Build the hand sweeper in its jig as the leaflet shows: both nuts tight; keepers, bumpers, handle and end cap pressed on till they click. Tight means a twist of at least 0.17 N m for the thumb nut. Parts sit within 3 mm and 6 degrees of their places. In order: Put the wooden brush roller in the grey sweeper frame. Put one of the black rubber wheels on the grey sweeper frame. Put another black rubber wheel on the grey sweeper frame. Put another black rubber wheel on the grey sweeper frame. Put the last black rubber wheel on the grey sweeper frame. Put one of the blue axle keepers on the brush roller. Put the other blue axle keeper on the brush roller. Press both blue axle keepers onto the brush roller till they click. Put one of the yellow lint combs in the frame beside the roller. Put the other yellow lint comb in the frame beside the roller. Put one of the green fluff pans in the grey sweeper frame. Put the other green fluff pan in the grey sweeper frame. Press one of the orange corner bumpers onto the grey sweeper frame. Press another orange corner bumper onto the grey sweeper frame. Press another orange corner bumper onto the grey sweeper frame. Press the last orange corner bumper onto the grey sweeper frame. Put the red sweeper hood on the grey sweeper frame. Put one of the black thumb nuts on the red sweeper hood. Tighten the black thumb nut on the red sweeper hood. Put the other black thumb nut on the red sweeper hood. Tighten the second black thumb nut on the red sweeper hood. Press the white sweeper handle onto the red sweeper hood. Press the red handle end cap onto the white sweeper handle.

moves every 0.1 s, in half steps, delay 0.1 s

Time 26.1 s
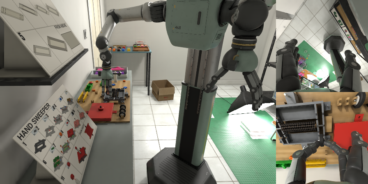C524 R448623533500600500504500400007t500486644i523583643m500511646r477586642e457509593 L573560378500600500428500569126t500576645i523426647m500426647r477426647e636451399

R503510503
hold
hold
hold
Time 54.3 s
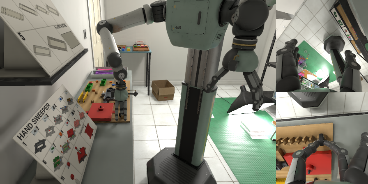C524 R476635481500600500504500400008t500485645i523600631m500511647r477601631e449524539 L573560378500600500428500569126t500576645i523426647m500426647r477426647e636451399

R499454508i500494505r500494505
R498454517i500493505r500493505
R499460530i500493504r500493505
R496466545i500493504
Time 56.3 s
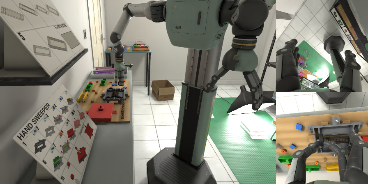C524 R466619571500600500504500400007t500486645i523578645m500511647r477583643e484498623 L573560378500600500428500569126t500576645i523426647m500426647r477426647e636451399

R500530510
R501528504
R503516500
hold
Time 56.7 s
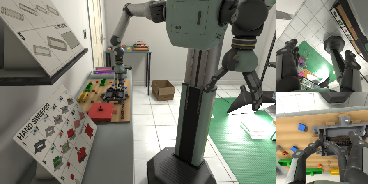C524 R465626574500600500504500400007t500486645i523578645m500511647r477583643e483498622 L573560378500600500428500569126t500576645i523426647m500426647r477426647e635451399

R503498500
hold
hold
hold
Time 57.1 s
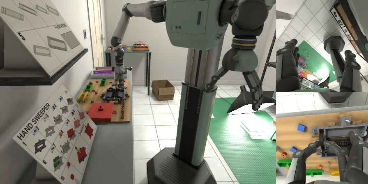C524 R465626574500600500504500400007t500486645i523578645m500511647r477583643e482498622 L573560378500600500428500569126t500576645i523426647m500426647r477426647e636451399

R502498499
hold
hold
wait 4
R503502500496500501500
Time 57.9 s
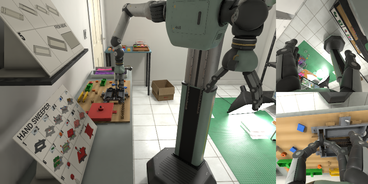C524 R465626574500600500504500400007t500486645i523578645m500511647r477583643e482498622 L573560378500600500428500569126t500576645i523426647m500426647r477426647e636451399

R501504502493500501500
R501506502
R503508500
R503514500
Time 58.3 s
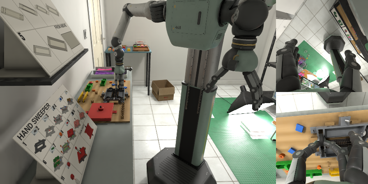C524 R465628574500600497504497400007t500486645i523578645m500511647r477583643e483498622 L573560378500600500428500569126t500576645i523426647m500426647r477426647e636451399

R501516502
R503516503
R504516502
R504512502
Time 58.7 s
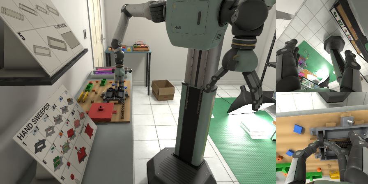C524 R465631574500600497504497400007t500486645i523578645m500511647r477583643e480499620 L573560378500600500428500569126t500576645i523426647m500426647r477426647e636451399

R500508500
R500506500
R503504500
R503502500
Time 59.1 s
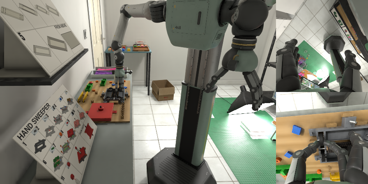C524 R465634574500600497504497400007t500486645i523578645m500511647r477583643e478500619 L573560378500600500428500569126t500576645i523426647m500426647r477426647e636451399

hold
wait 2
Rt500504499m500493497
Rt500501500m500499500
Rt500499500m500501500
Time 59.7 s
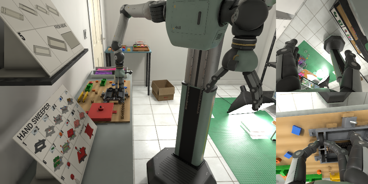C524 R465634574500600497504497400008t500486645i523578645m500511647r477583643e478500619 L573560378500600500428500569126t500576645i523426647m500426647r477426647e636451399

hold
Rt500499499m500500499
R501496502t500498499m500501499
Rt500495500i500502499m500505500r500501499
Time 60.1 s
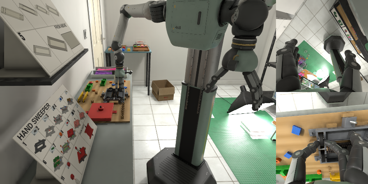C524 R465634574500600497504497400011t500484645i523578645m500513647r477583643e478500619 L573560378500600500428500569126t500576645i523426647m500426647r477426647e636451399

R503498500t500490500i500512494m500510500r500510494
Rt500489501i500517491m500512500r500513492
Rt500490500i500514492m500510499r500513491
Rt500494500i500513491m500506500r500509493
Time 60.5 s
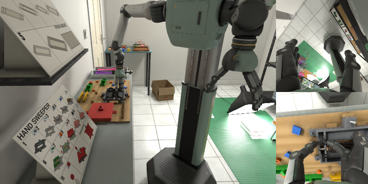C524 R465634574500600497504497400029t500476645i523590639m500522647r477592638e478500619 L573560378500600500428500569126t500576645i523426647m500426647r477426647e636451399

Rt500497500i500509492r500507494
Ri500508494r500509493
hold
Rr500504496
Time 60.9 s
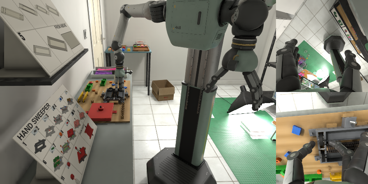C524 R465634574500600497504497400037t500472645i523601631m500526647r477600632e478500619 L573560378500600500428500569126t500576645i523426647m500426647r477426647e636451399

hold
R500488500
R501472502
R499462508498498501500
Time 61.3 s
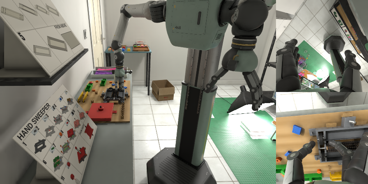C524 R465632574500600497504497400037t500472645i523602629m500526647r477602629e479500619 L573560378500600500428500569126t500576645i523426647m500426647r477426647e636451399

R494462518498492501500
R484474537499480498500
R468490565499466498500
R455502587497454500500
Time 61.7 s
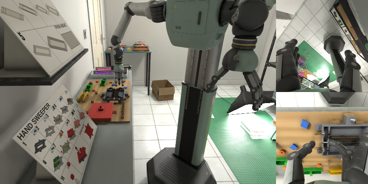C524 R462626580501600496514496401037t500472645i523602629m500526647r477602629e485496624 L573560378500600500428500569126t500576645i523426647m500426647r477426647e636451399

R447506599496448498500
R447508599496448498500
R452510589497452500500
R463516575500460500500
